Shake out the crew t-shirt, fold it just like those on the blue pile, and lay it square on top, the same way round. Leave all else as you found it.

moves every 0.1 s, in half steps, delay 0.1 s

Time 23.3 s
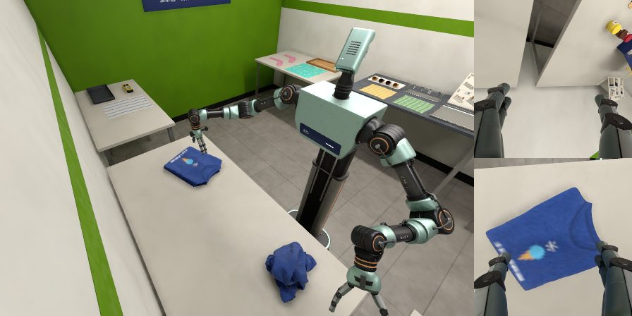C542 R433730535500600500559500420126t500425646i512574647m488574647e512668547 L590706298486577438582474449126t500575645i512426647m488426647e672678362

L449562606547520501500
L448548604544522503500
L448536601541522503500
L450526594535524502500
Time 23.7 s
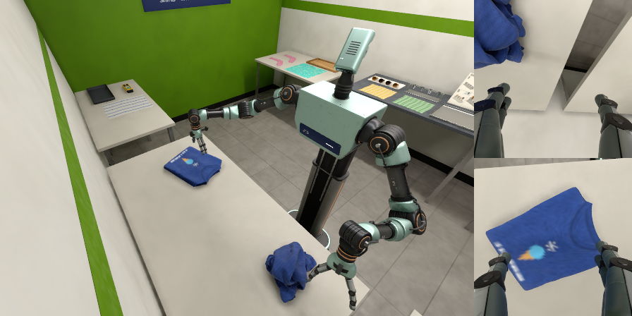C542 R433730535501600500559500420126t500425646i512574647m488574647e512668547 L580716318479591464574491434126t500575645i512426647m488426647e664686368

L454518586531524503500
L459510577528522506500
L466504566522520505500
L473500555518518506500
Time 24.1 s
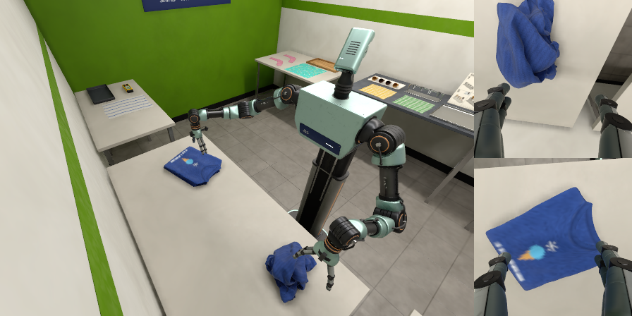C542 R433730535501600500559500420126t500425646i512574647m488574647e512668547 L571720336473595487563508423126t500575645i512426647m488426647e654694374

L480498545514514504500
L488498530510508502500
L494498515506504501500
L499498506503502500500
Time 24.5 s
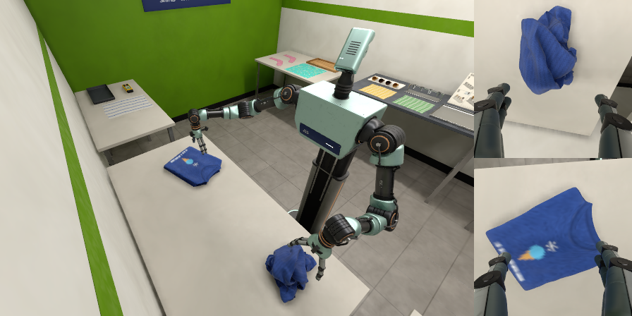C542 R433730536501600500559500420126t500425646i512574647m488574647e512668547 L566720344470595498556516418126t500575645i512426647m488426647e649697378

hold
hold
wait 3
L503500497
hold
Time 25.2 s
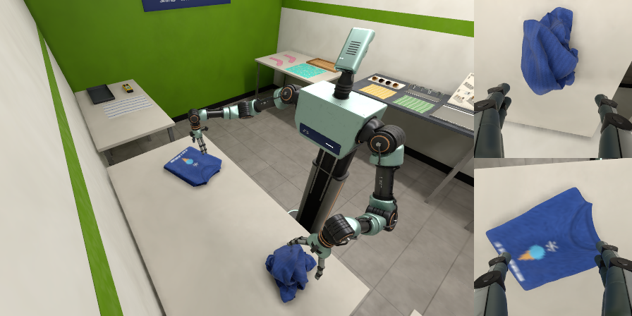C542 R433730536501600500559500420126t500425646i512574647m488574647e512668547 L566720345470595499555517418126t500575645i512426647m488426647e649697378

hold
L504500502t500499500i500501500m500501500
L514506511503500497500t500496501i500502501m500502501
L527516524506500495500t500488504i500509503m500509503
L536520532509500492500t500496500i500505500m500505500
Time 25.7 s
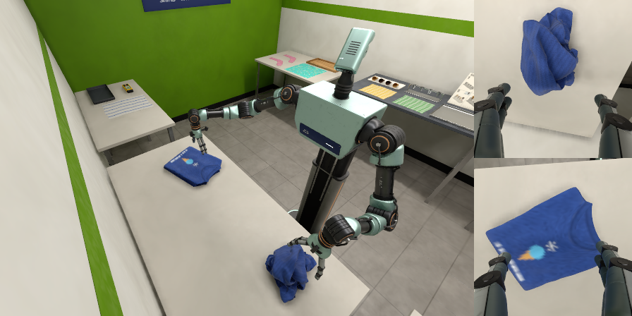C542 R433730535501600500559500420126t500425646i512574647m488574647e512668547 L567721346471596500555517419126t500573646i512427647m488427647e651697379

L538522534509500492500t500494499i500508499m500508499
L536522532508502491500t500494497i500507498m500507498
L534522532508502491500t500492499i500509499m500509499
L532520530509500492500t500492499i500510499m500510499
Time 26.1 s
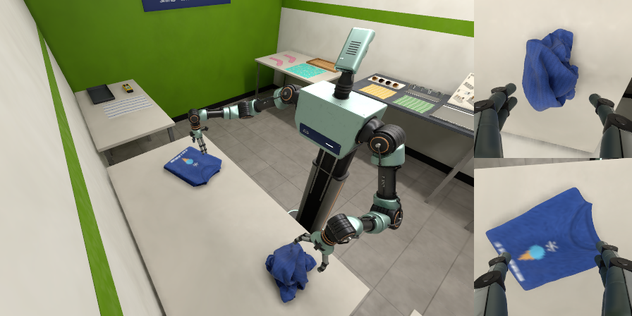C542 R433730536501600500559500420126t500425646i512574647m488574647e512668547 L574725352476597505556518419111t500565646i512437647m488437647e655697381

L535520531511500491500t500493500i500507500m500507500
L536522532510500490500t500494500i500505500m500505500
L535522531508500491500t500494500i500509500m500509500
L536522532509500492500t500493500i500511500m500511500
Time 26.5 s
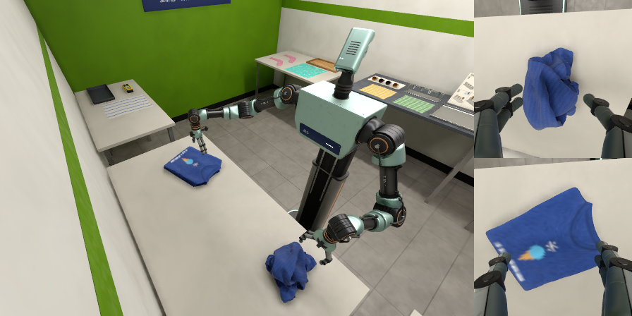C542 R433730535501600500559500420126t500425646i512574647m488574647e512668547 L581730359483598512557520420091t500555646i512446647m488446647e661697384

L532520530509500492500t500493500i500505500m500505500
L522512521t500492500i500505500m500505500
Lt500498500i500505500m500505500
Lt500488499i500514499m500514499
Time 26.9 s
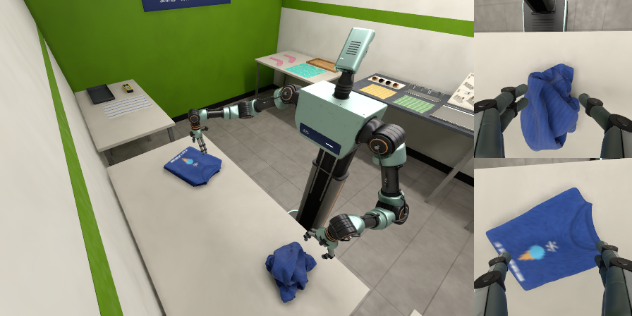C542 R433730536501600500559500420126t500425646i512574647m488574647e512668547 L587734365487598517558521422075t500547646i512455647m488455647e664697386

Lt500499500i500501500m500501500
R507498497500502500500t500504500i500496500m500496500 L503502497t500498500i500499500m500499500
R529506482500512503500t500504501i500497501m500497501 L503518495500492497500t500501500
R554516464500522503500t500513504i500490503m500490503 L504534492501484494500i500501500m500501500
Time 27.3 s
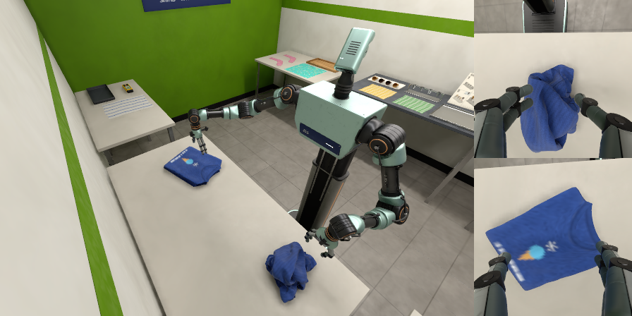C542 R434730535501600500558500419126t500427646i512571647m488571647e513669548 L586734364487598517558521422067t500543646i512459646m488459646e664697387

R570522453500530500500t500504500i500496500m500496500 L505544491501478494500t500495500i500505500m500505500
R571522451499532498500t500506499i500493499m500493499 L505544491501478494500t500497500i500503500m500503500
R571522451499530498500t500502499i500501499m500501499 L504544489501478494500t500494500i500504500m500504500
R571522451499530498500t500510502i500493502m500493502 L501546489501478494500t500487498i500510499m500510499
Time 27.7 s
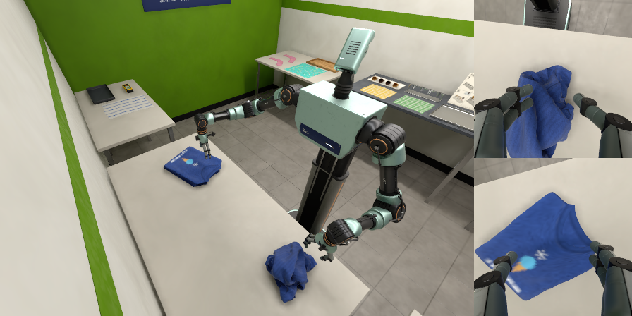C542 R447735525500600500541500409112t500435647i512564648m488564648e522672556 L587743362489598516570519431060t500540645i512462646m488462646e662699391

R568522453500530500500t500502499i500496499m500496499 L502544490499480496500t500497500i500503500m500503500
R569522452498532501500t500507499i500492499m500492499 L504544492500480497500t500502500i500499500m500499500
R569522452498530501500t500505498i500494498m500494498 L502540496500488497500
R569522452499530498500t500507499i500491499m500491499 L500538503
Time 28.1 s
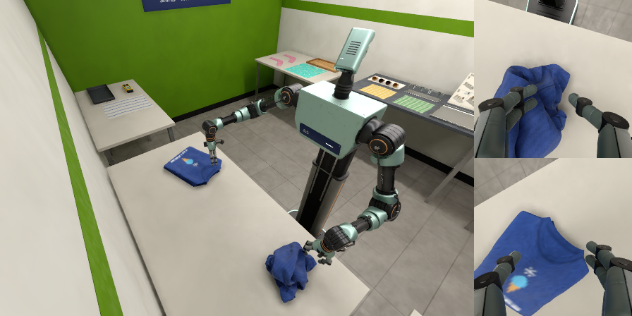C542 R461740515499600500520501402099t500442646i512558647m488558647e529675559 L587753360490598515580517442053t500535645i512466646m488466646e660701394

R569522452499530498500t500506499i500490499m500490499 L498534504i500499500m500499500
R569522452499532498500t500506500i500493500m500493500 L498534504
R571524451500532500500t500506500i500495500m500495500 L498534504
R568522450500530500500t500506500i500491500m500491500 L499534506
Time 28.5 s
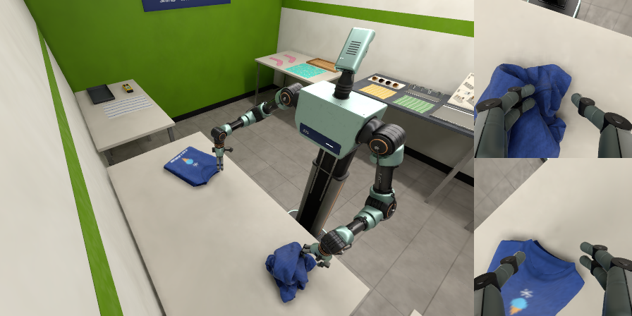C542 R473744507500600500501500400083t500449646i512549646m488549646e534681557 L586759361491598515580516443056t500537645i512464646m488464646e658702396

R571524451500530500500t500507500i500495500m500495500 L498536507
R564520456498528501500t500507500i500495500m500495500 L499532506
R541512472500518500500t500503500i500499500m500499500 L500520503
Rt500504500i500492500m500492500
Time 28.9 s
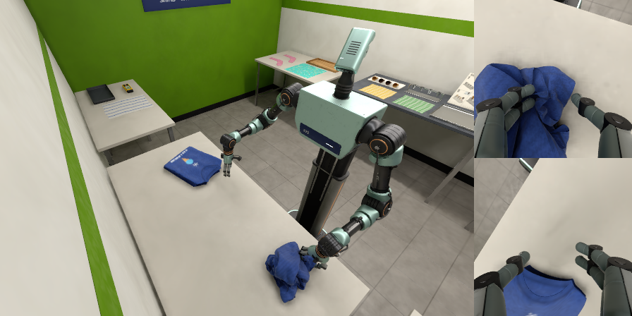C542 R487750496499600500478500402068t500457646i512542646m488542646e546692550 L586767362490598515580516443056t500537645i512464646m488464646e656703400

R502500499t500502500i500497500m500497500
Rt500509499i500494500m500494500
R501498502t500521496i500486498m500486498 Lm500500501
Rt500501500i500501500m500501500
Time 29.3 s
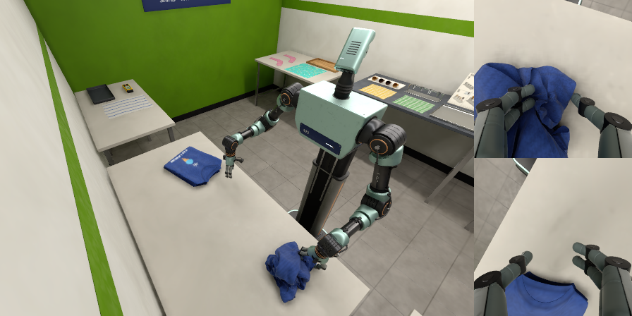C542 R488750495499600500477500403060t500461646i512538647m488538647e546692550 L586768362490598514580516442056t500537645i512464646m488464646e656703400

Ri500503500m500503500
Rt500489502i500507501m500507501
hold
Rt500498500 Lt500497500i500503500m500504500
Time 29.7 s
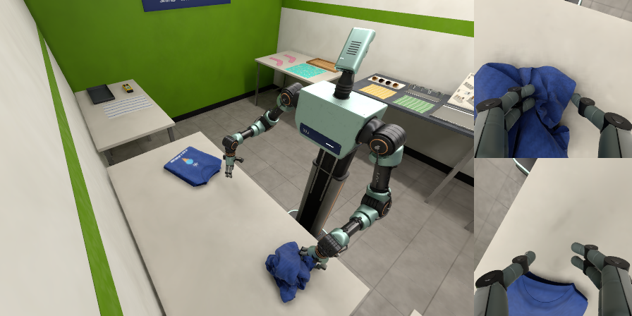C542 R488750495499600500477500403056t500463646i512536646m488536646e546692550 L586768362490598514580516443056t500537645i512464646m488464647e656703400

Ri500501500m500501500 L501502502498498501500t500495500i500505500m500506499
L500506503
L500504503498498501500t500495500i500505500m500505499
Lt500495500i500505500m500505500
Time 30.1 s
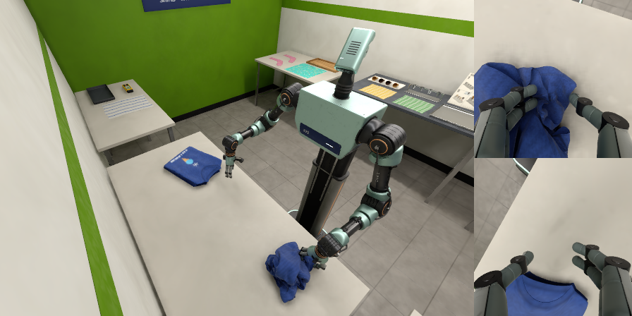C542 R488750495499600500477500403060t500461646i512538647m488538647e546692550 L585768362489598514581517443046t500532645i512469646m488469646e656703400

L503500500
Lt500495500i500505500m500504500
Lt500496500i500504500m500504500
Lt500496500i500504500m500504500
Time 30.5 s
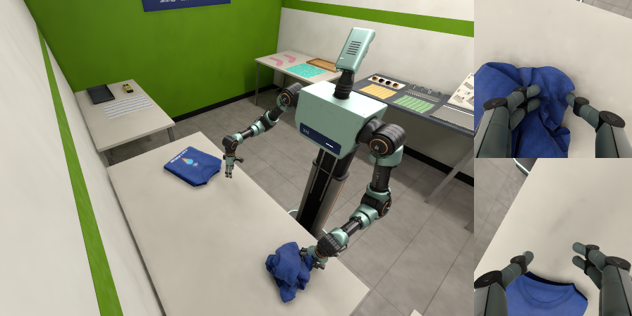C542 R488750495499600500477500403060t500461646i512538647m488538647e546692550 L585768362489599513581517443036t500527645i512474646m488473646e656703400

Lt500496500i500504500m500504500
Lt500496500i500504500m500504500
Lt500496500i500504500m500504500
Lt500496500i500504500m500504500
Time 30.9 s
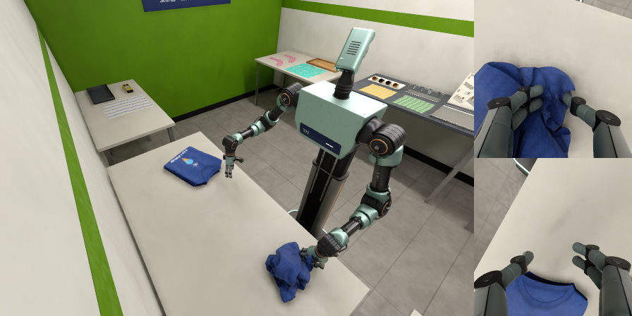C542 R488750495499600500477500403060t500461646i512538647m488538647e546692550 L585768362489599513581516443028t500522645i512478646m488477646e656703400

Lt500496500i500504500m500505500
Lt500496500i500504500
Lt500496500i500504500m500505500
Lt500496500i500504500m500505500
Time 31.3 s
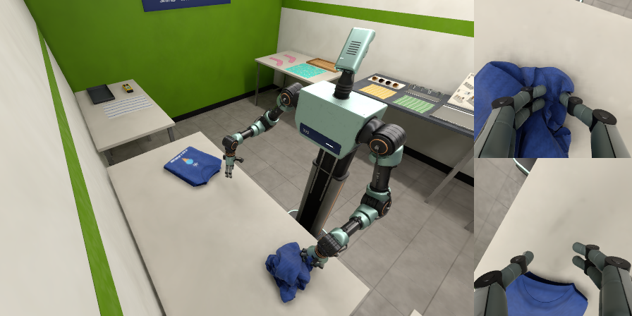C542 R488750495499600500477500403060t500461646i512538647m488538647e546692550 L585768362489599513581516443020t500518645i512482646m488480647e656703400

Lt500496500i500504500m500505500
Lt500496500i500504500m500505500
Lt500496500i500504500m500506500
Lt500496500i500504500
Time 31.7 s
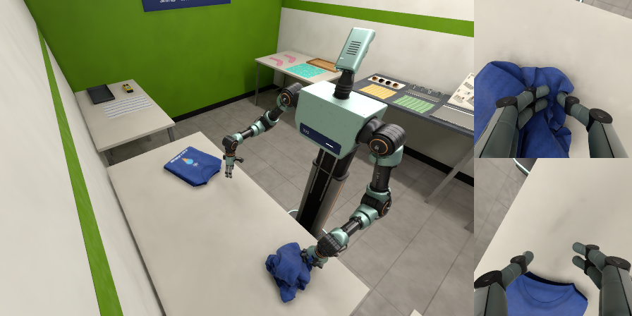C542 R488750495499600500477500403060t500461646i512538647m488538647e546692550 L585768362489599513581516443010t500513645i512487646m488485647e656703400

Lt500496500i500504500m500506499
Lt500496500i500504500m500506499
Lt500495500i500504500m500506499
Lt500495500i500505500m500505500
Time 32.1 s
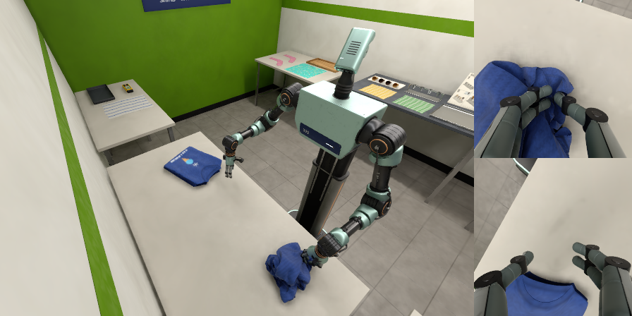C542 R488750495499600500477500403060t500461646i512538647m488538647e546692550 L585768362489599513581516443001t500509645i512492646m488491647e656703400

Lt500495500i500505500m500505500
Lt500495500i500505500m500505500
Lt500495500i500505500m500507499
Li500505500m500507499
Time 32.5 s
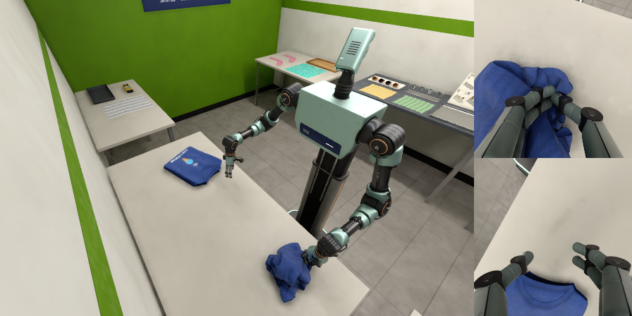C542 R488750495499600500477500403060t500461646i512538647m488538647e546692550 L585768362489599513581516443000t500505646i512495647m488493648e656703400

Lt500489494i500508496m500511495
L500484500500500503500t500477486i500517491m500520490
L496462501499502506500t500468478i500524485m500527484
L493444501498506507500t500472481m500522487
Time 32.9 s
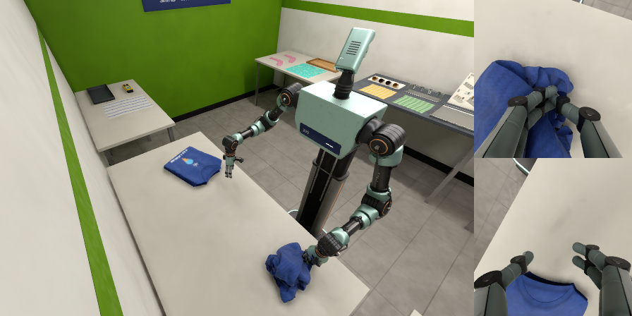C542 R488750495499600500477500403060t500461646i512538647m488538647e546692550 L585767362488598513580517443000t500500644i512498646m488499646e657703400

L492438499498506510500i500522487
L492438499498506510500t500478484
L492440499498506510500
L484440500496506511500
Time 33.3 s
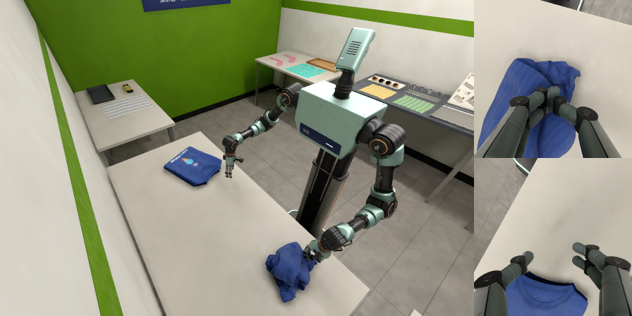C542 R488750495499600500477500403060t500461646i512538647m488538647e546692550 L583754362483598512577521440000t500496643i512502644m488502644e660702397

L477440500495506517500t500507503i500494502m500494502
L472440500494506521500t500509503
L470440501494506521500
L471442503494506521500
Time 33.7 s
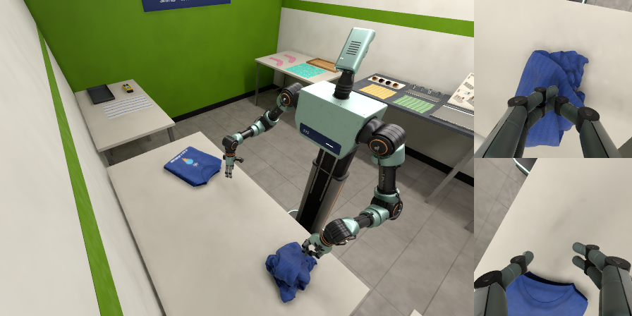C542 R488750495499600500477500403060t500461646i512538647m488538647e546692550 L578742362472596509571527435000t500499643i512500645m488499645e663700394

L470442501494506521500
L468440502492506522500t500505501m500497501
L470440501492506522500t500506502i500495502m500496502
L470442501492508522500
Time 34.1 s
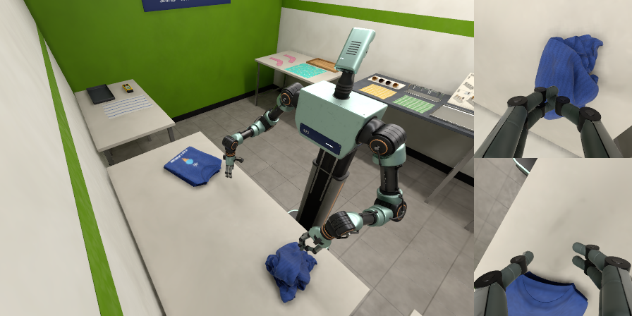C542 R488750495499600500477500403060t500461646i512538647m488538647e546692550 L570729362457590505563534430000t500500643i512500645m488499645e665698390

L470442501494508521500t500506502
L477456500494506515500m500495502
L490476500
L498494501500500503500t500506502i500494502
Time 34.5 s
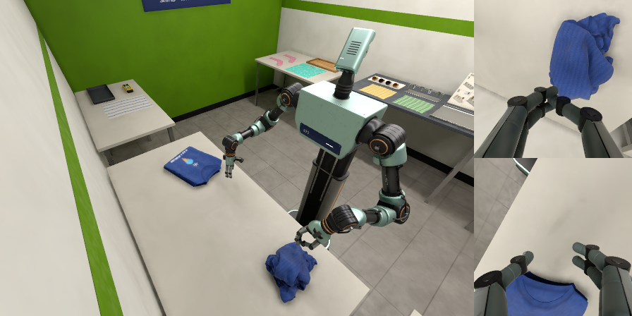C542 R488750495499600500477500403060t500461646i512538647m488538647e546692550 L565720362448585504556538426000t500500642i512500645m488499645e665697387

Lt500506501
hold
Lt500506501
L503500500m500494502
L511510501501498494500t500507502i500492503m500492503
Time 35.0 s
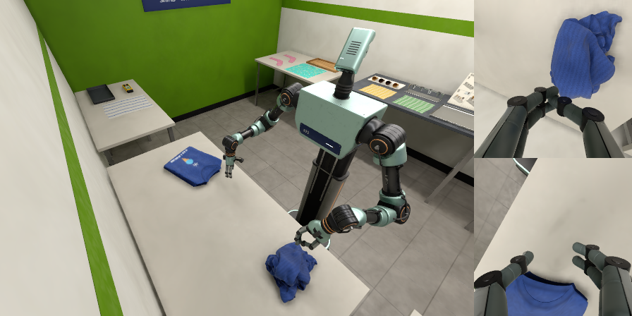C542 R488750495499600500477500403060t500461646i512538647m488538647e546692550 L565720362448585504556538427000t500501641i512500644m488500645e665697387

L520524502500494484500t500509502i500490503m500490503
L528534503501490476500t500519503i500480504m500480504
L528538503501490473500t500520503i500479504
L528540503501490473500t500517503i500482503m500485502
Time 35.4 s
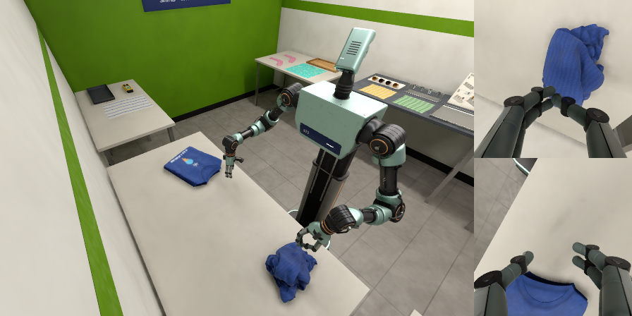C542 R488750495499600500477500403060t500461646i512538647m488538647e546692550 L570727362460592502565530430012t500515643i512486648m488486648e661700392

L528538503501490473500t500510501i500490501m500492500
L530538502500490474500t500509500i500490499m500491499
L530538502500490474500t500505500i500495499m500495499
L531540503501490473500t500508500i500492499m500491499
